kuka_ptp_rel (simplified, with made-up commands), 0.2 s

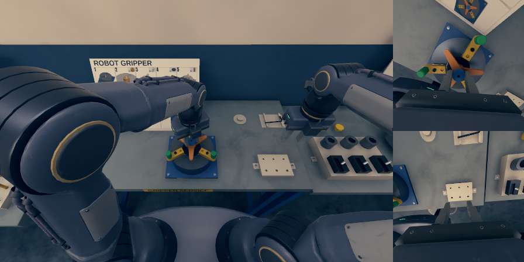R joints -34 -2 -37 111 -23 71 4, 345 -304 182, 0 0 -100, 0 -100 0, 40. L joints -66 34 -40 106 5 57 52, 376 17 120, 1 0 -100, 44 -90 0, 29. Torso joints 501. Base. Head 0 54. Camera 45 -1 645, 58 0 -81, 0 -100 0

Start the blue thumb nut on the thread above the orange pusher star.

R: PTP_REL {A1 0.01, A2 0.02, A3 -0.01, A4 0.03, A5 0.00, A6 -0.05, A7 0.00}
L: PTP_REL {A1 3.74, A2 -1.50, A3 5.18, A4 0.08, A5 -3.53, A6 -0.18, A7 -19.45}
L: GRIP(0.0)
